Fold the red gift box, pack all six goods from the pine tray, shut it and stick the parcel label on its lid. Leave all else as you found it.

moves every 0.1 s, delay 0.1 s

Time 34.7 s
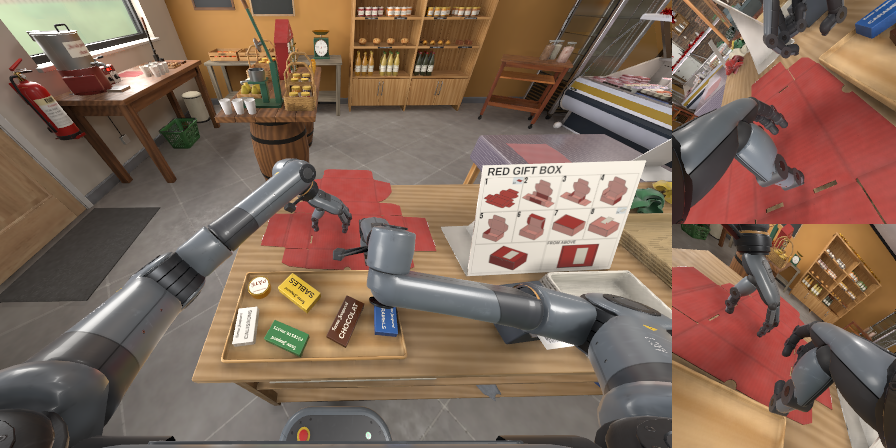C546 R517618343501598517505483598024t517518607i526573609m506544575r487540567e601588278 L492632373500600500400500497072t517497623i528409625m506408625r483408621e424590298 E500546

L500508499
L500506499
L500505500
L500505500
L499505500
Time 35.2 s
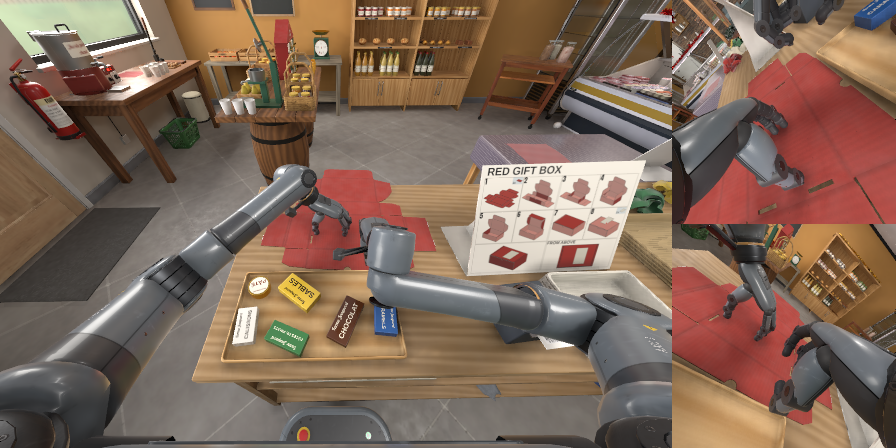C546 R517618343501598517505483598024t517518607i526573609m506544575r487540567e601588279 L493635373500600501400500497072t517497623i528409625m506409624r483408621e424591298 E500546

hold
Lm500499501
Lt500501501
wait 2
R500500501 L499505500m500498501
Lt500503500
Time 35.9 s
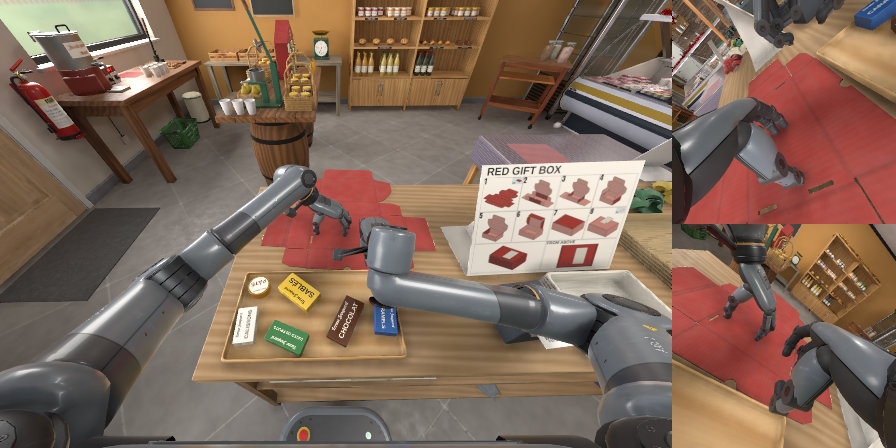C546 R517618343501598517505483598024t517518607i526573609m506544575r487540567e601588279 L493635373500600501400500497073t517498624i528409625m506409625r483408621e424591298 E500546

Lt500498500i500502500m500501500
Lt500492500i500505500m500502500
Lt500485500i499508500m500504500
L498505500t500484500i500507500
L494505501t501489500i500503500m500503500
L491505502t501496500i500499500m500500501
L489505504t500501500i500497500m500498500
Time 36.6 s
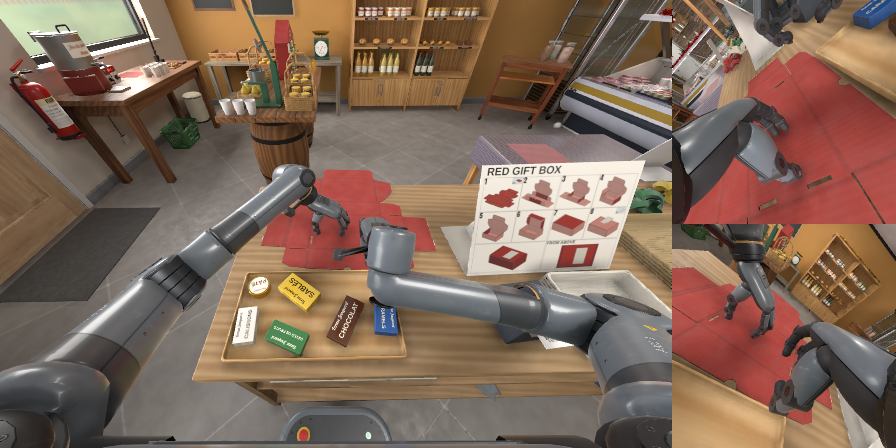C546 R517618343501598517505483598024t517518607i526573609m506544575r487540567e601588279 L491635373500600501400500497057t517488624i527415625m506412624r483408621e424591299 E500546

L486505504t499506500i500497500
L483505505t499508500i500497500m500499500
L482505505t499509500
L482505505t499508500i500498500m500499500
L483505504t499506500
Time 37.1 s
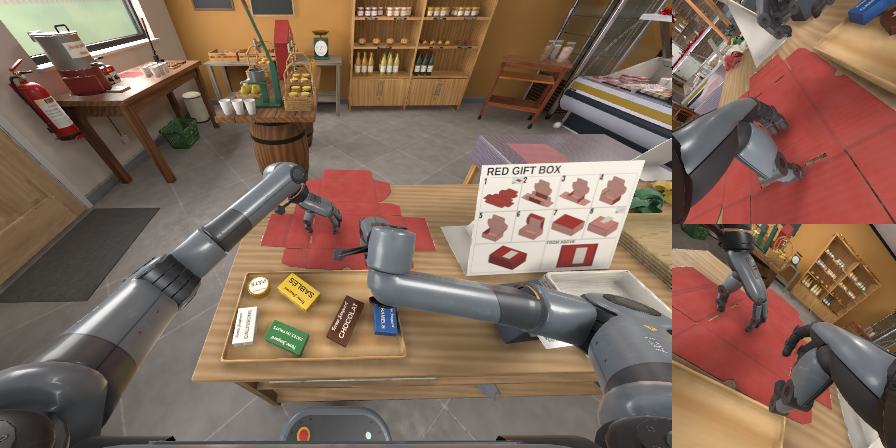C546 R517618343501598517505483598024t517518607i526573609m506544575r487540567e600588279 L484635375500600501400500497064t518490624i527411625m506409625r483408621e421590298 E500546

L484505504
L484505504t499505500i500499500
L483505504
L482505504
L482505504t499504499
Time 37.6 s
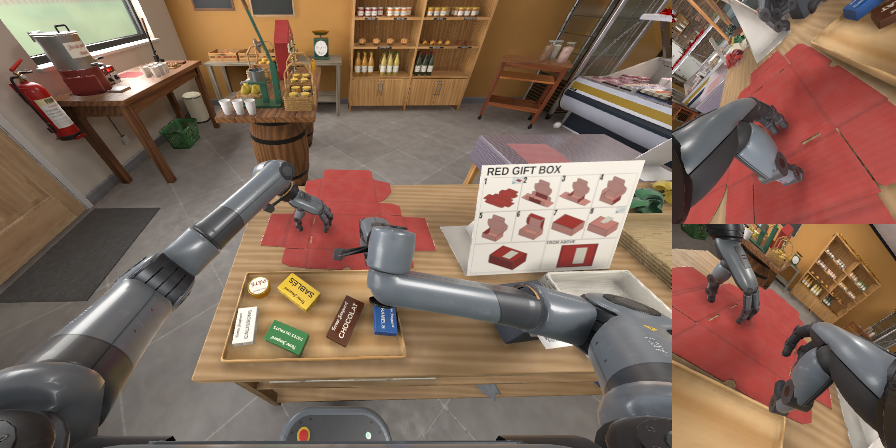C546 R517618343501598517505483598024t517518607i526573609m506544575r487540567e600588279 L477635377500600501400500497067t518493624i528410625m506408624r483408621e419589298 E500546

L483505504
L483505505
L484504505
L485504504
L486505503
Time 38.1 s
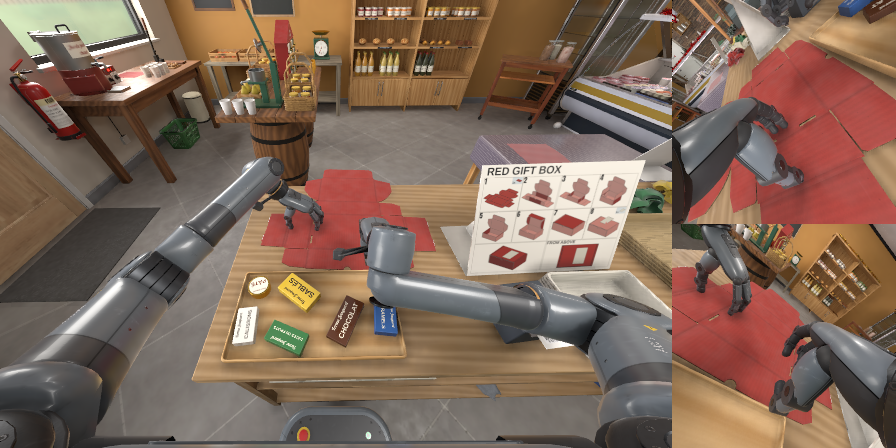C546 R517618343501598517505483598024t517518607i526573609m506544575r487540567e600588279 L469635380500600501400500497070t517495623i528410625m506407624r483408621e417587298 E500546

L488505502
L491504502
L494505501
hold
hold
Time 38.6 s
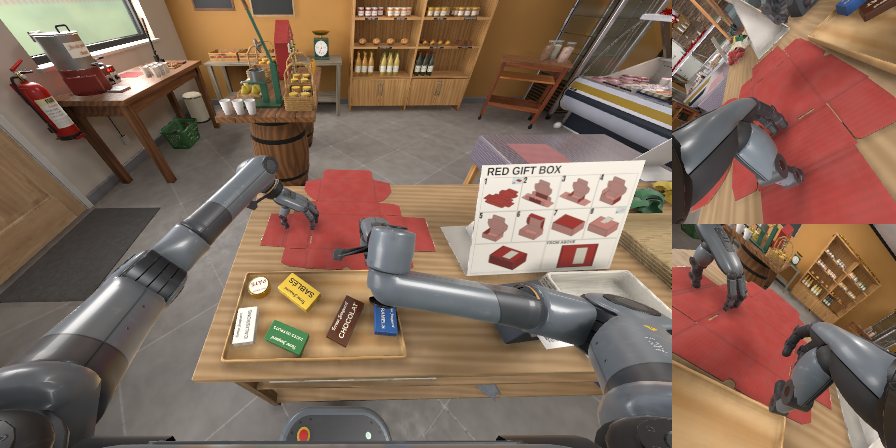C546 R517618343501598517505483598024t517518607i526573609m506544575r487540567e600588279 L466635380500600501400500497070t517495623i528410625m506407624r483408621e416587298 E500546

Lt500503500i500499499
Lt500509500i501492498m500497500r500498500
Lt499525496i502477492m500487497r499489498
Lt500535488i503468487m500476492r498478494
Lt500529486i503471485m500466486r497469487
Lt501518488r498476488
Lt500509492i501492494m500487492
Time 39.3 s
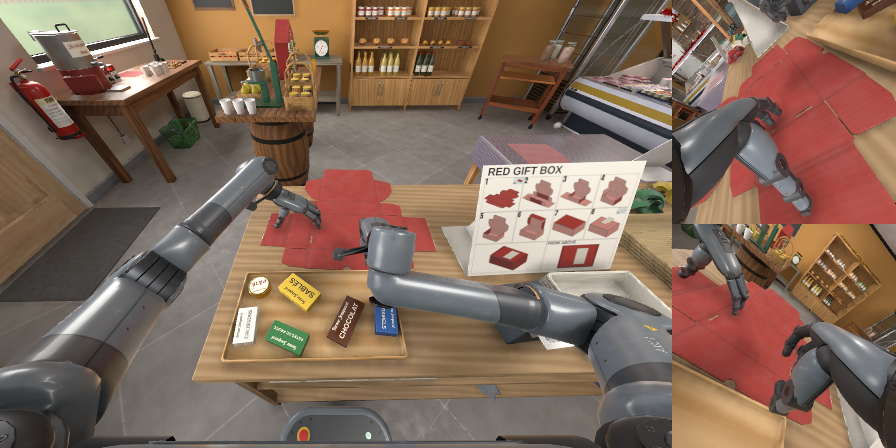C546 R517618343502598517505483598024t517518607i526573609m506544575r487540567e601588278 L465637380500600500400500497096t517528614i531378613m506384617r481387615e417587298 E500546

Lm500494495r499492494
hold
Lm500498499
L503500500
L509500498
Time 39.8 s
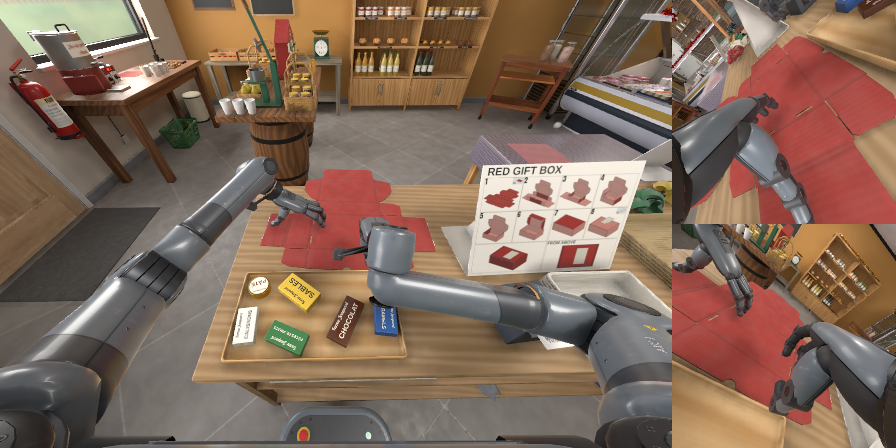C546 R517618343501598517505483598024t517518607i526573609m506544575r487540567e601588278 L465637380500600500400500497096t517536607i532370607m506369607r480370605e417587298 E500546

L517500495500501500500
L524501494500501501500
L528501493500501501500
L529500493500502501500
L529501493
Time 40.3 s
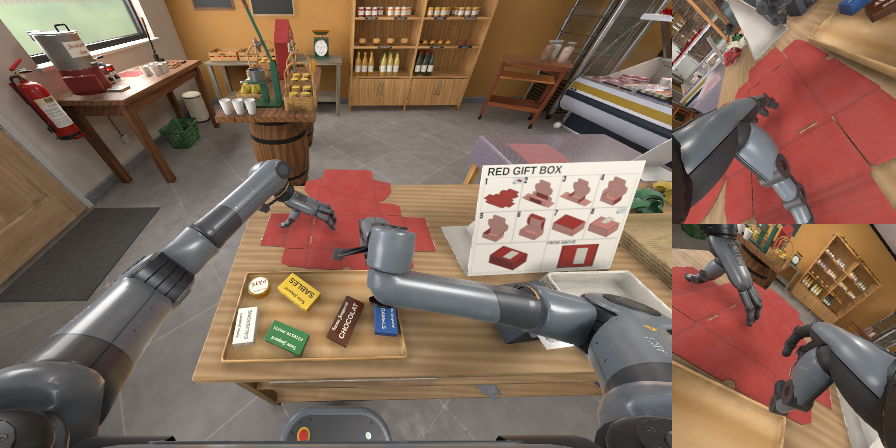C546 R517618343501598517505483598024t517518607i526573609m506544575r487540567e601588278 L475637378499600500400499498096t517536607i532370607m506369608r480370604e420589298 E500546

L527502494500501500500
L523503494
L517503495
L511503497
L505502499
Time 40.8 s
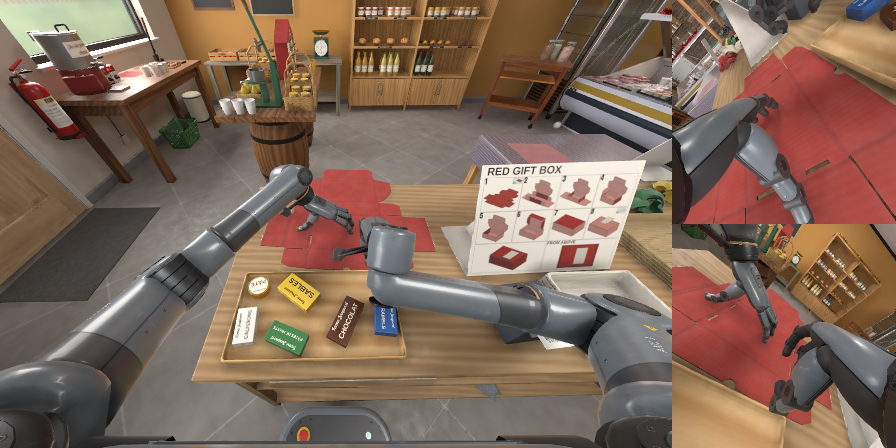C546 R517618343501598517505483598024t517518607i526573609m506544575r487540567e600588278 L489638374498600500400498500096t517536607i532370607m506369608r480370604e425590299 E500546

hold
hold
hold
L500503500
L500506500
L500507500
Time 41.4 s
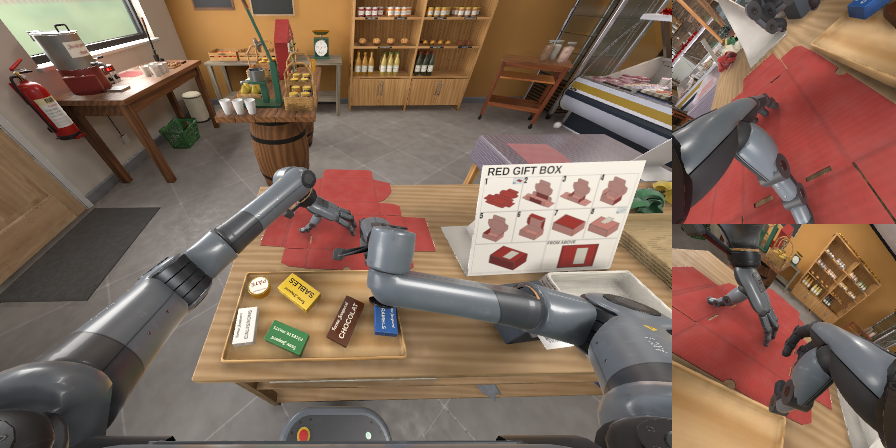C546 R517618343501598517505483598024t517518607i526573609m506544575r487540567e601588278 L490640374499600500400499500096t517536607i532370607m506368607r480370604e426591299 E500546

L500507500m500501500
hold
hold
L500506499m500502502
L499506499
L497506500
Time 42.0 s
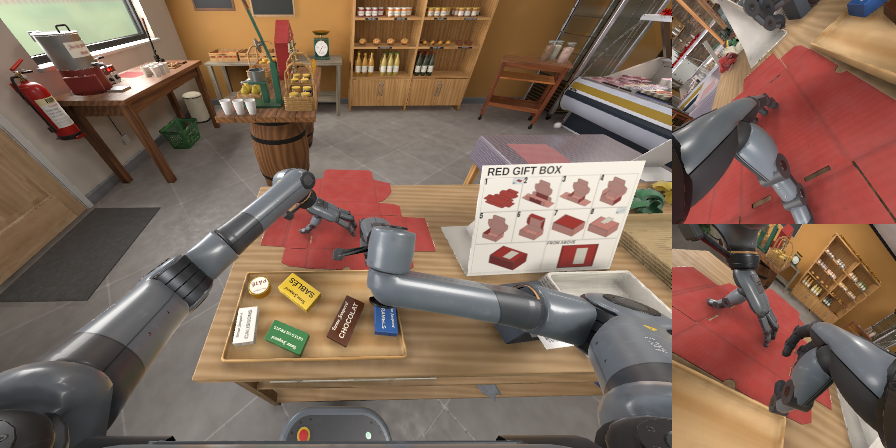C546 R517618343501598517505483598024t517518607i526573609m506544575r487540567e601588279 L490640375500600501400500500096t517537606i532370607m506368606r480370604e426591299 E500546

L495506501m500503503
L491506502
L487506503
L484506504i500501500m500505504
L482507504m500506504
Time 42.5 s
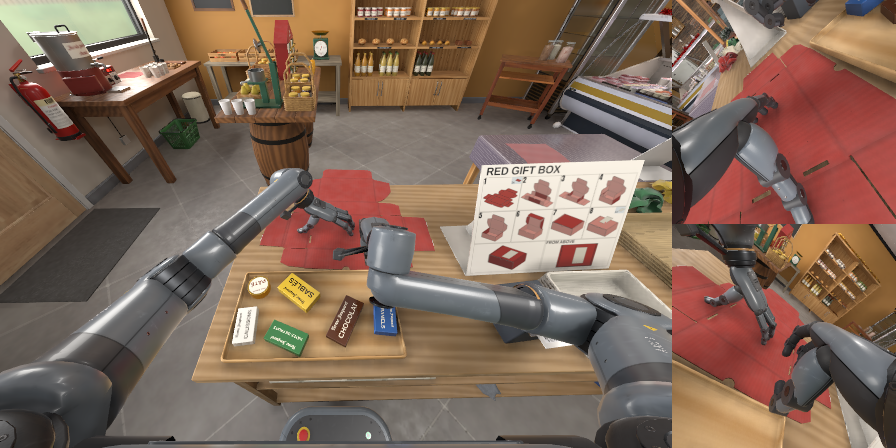C546 R517618343501598517505483598024t517518607i526573609m506544575r487540567e600588279 L488640375500600501400500500096t517537606i532370606m506366606r480370604e425591299 E500546

R499500501 L481507504m500507505
L480507505m500509505
L480507505t501500500
L481507505m500510505
L481507504m500510505
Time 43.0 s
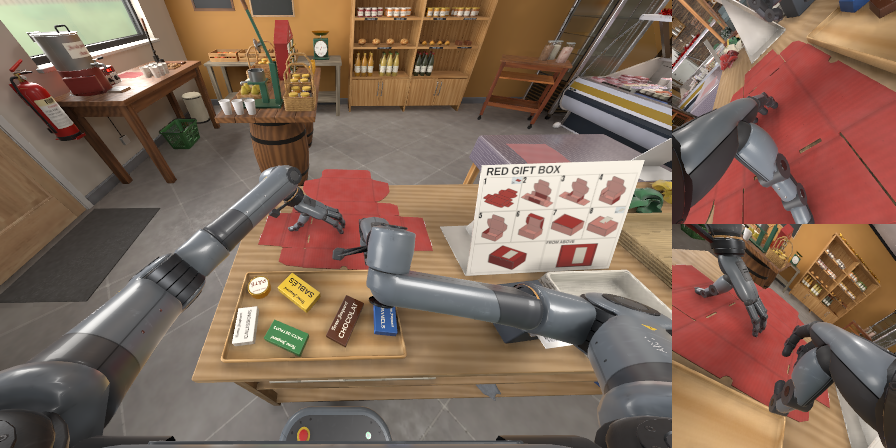C546 R517618343501598517505483598024t517518607i526573609m506544575r487540567e600588279 L480640378500600501400500501096t517537606i532370606m506366606r480370604e423590299 E500546

R500501501 L481507504m500511505
L481507504t499500500
L481507505
L481507505m500510506
L481507504
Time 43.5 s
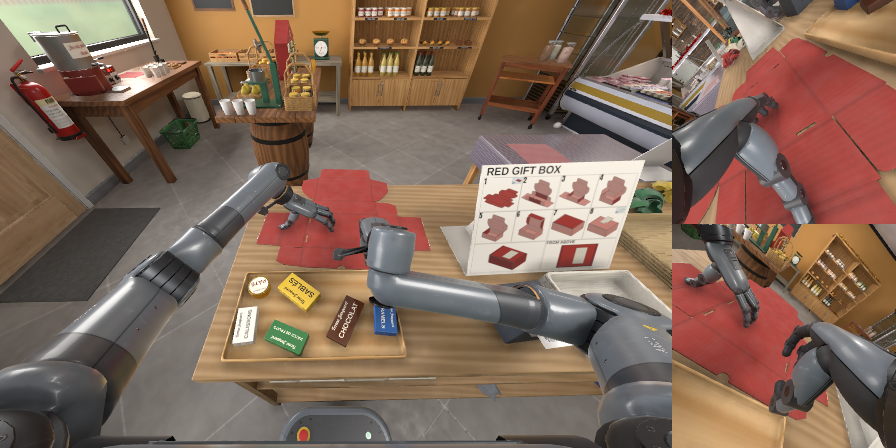C546 R517618343501598517505483598024t517518607i526573609m506544575r487540567e600588279 L472640380500600501400500501096t517537606i532370606m506368606r480370604e421588299 E500546

L482507504
L483507504
L486507503
L489507502m500511505
L491507501
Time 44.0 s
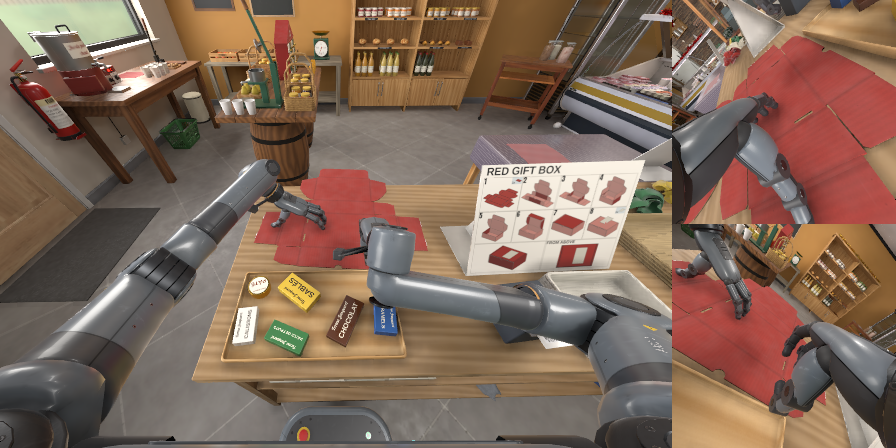C546 R517618343501598517505483598024t517518607i526573609m506544575r487540567e600588279 L465640382501600501400501501096t517537606i532371606m506368607r480370604e420587300 E500546

Lm500510505
hold
hold
R507503500500497500500
R515507500499494500500
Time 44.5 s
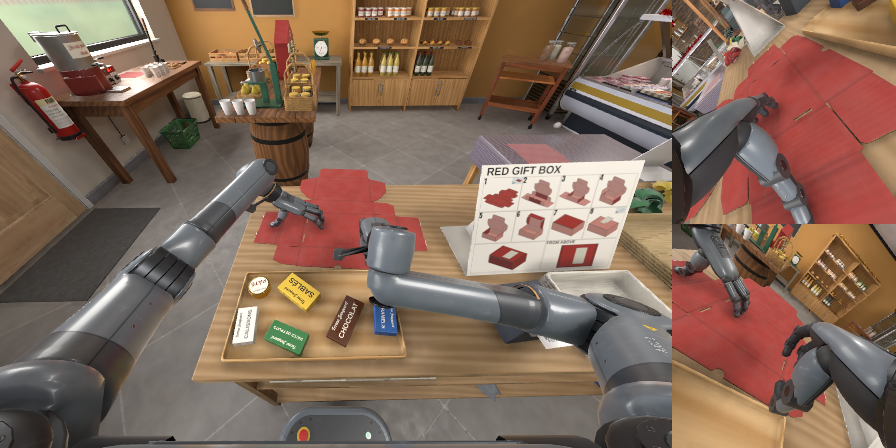C546 R517618343501598517505483598024t517518607i526573609m506544575r487540567e600588279 L464640382501600501400501501096t517537606i532371606m506370607r480370604e420587300 E500546

R523509501499492500500
R527510501498490500500e528477475
R528510500498489500500e527473474
R527510501499490500500e523474475 Lm500509505
R524514500499491500500
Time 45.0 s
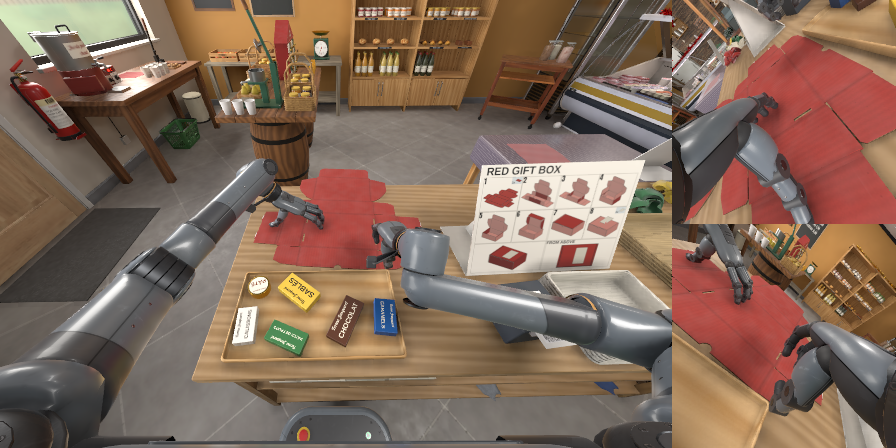C546 R529622342499599515489485598024t517518607i526573609m506544575r487540567e613579267 L464640382501600501400501501096t517537606i532371606m506369607r480370604e420587300 E500546

R520518500499493500500
R513523500 Lm500508506
R505525501
R501521501
R500515501
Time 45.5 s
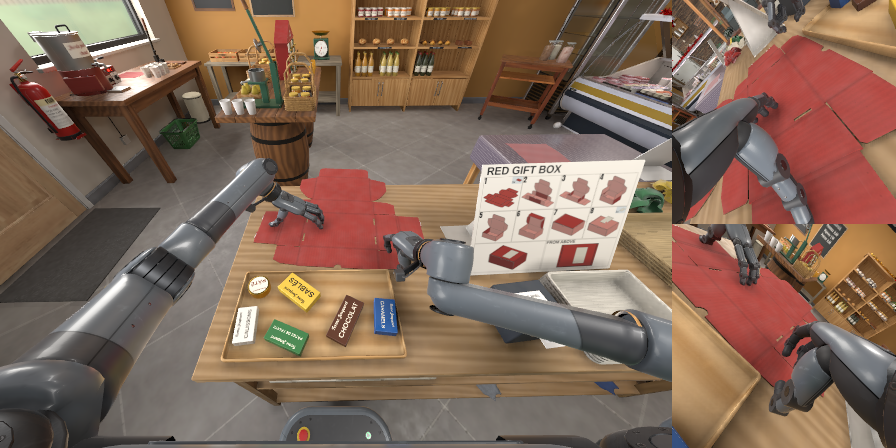C546 R538633342497599514479486597024t517518607i526573609m506544575r487540567e618575259 L463640382501600501400501500096t517537606i532371606m506369608r480370604e419586300 E500546

R500509501
Lm500509504
L497508500
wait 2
Lm500508504
R499501502
R499501503
